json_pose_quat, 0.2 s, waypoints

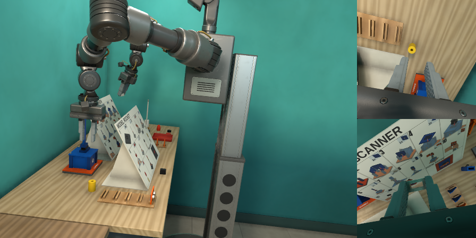R 475 -217 315, 35 -12 -93, -32 -95 1, 29. L 453 344 229, 0 0 -100, 100 0 0, 28. Base. Camera 120 1257 546, 2 -97 -23, -99 -4 10
{"right": {"position": [0.475, -0.217, 0.315], "rotation": [0.033, 0.969, -0.158, 0.186], "gripper": 0.029}, "left": {"position": [0.453, 0.344, 0.229], "rotation": [0.001, 0.708, 0.706, 0.000], "gripper": 0.028}, "base": [0.000, 0.000, 0.000]}

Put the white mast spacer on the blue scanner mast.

{"right": {"position": [0.491, -0.172, 0.321], "rotation": [0.026, 0.973, -0.129, 0.190], "gripper": 0.000}}
